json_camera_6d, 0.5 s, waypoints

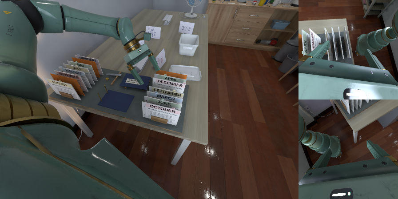R 453 164 316, -51 20 84, 60 -61 51, 110. L 1 -111 550, 51 79 33, -61 61 -51, 110. Base. Head 37 49. Camera 1418, 0 -65 -76
{"right": {"position": [0.453, 0.164, 0.316], "rotation": [-0.613, -0.767, -0.191, 0.603, -0.610, 0.513], "gripper": 0.110}, "left": {"position": [0.001, -0.111, 0.550], "rotation": [0.606, -0.059, -0.793, -0.608, 0.609, -0.510], "gripper": 0.110}, "base": [0.000, 0.000, 0.000], "head": [0.649, 0.863]}

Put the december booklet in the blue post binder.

{"right": {"position": [0.453, 0.164, 0.315], "rotation": [-0.615, -0.765, -0.191, 0.602, -0.612, 0.513], "gripper": 0.110}, "left": {"position": [0.001, -0.111, 0.550], "rotation": [0.606, -0.059, -0.793, -0.608, 0.609, -0.510], "gripper": 0.110}, "base": [0.008, 0.018, 0.013], "head": [0.649, 0.863]}
